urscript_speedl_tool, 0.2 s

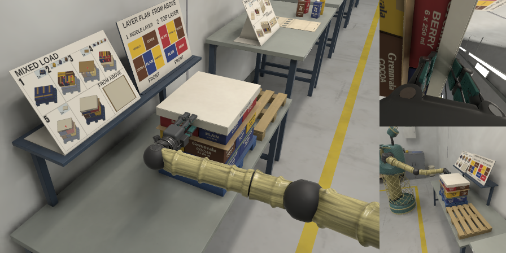R -5 717 1080, 48 -1 88, 0 -100 -1, 37. Base. Camera 1040, 0 56 83, 100 0 0

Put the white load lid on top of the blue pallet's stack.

speedl(in_tool([0.006, -0.003, 0.000, 0.00, 0.00, 0.00]), a=5)
rq_move(116)
set_base([0.000, 0.000, 0.00])
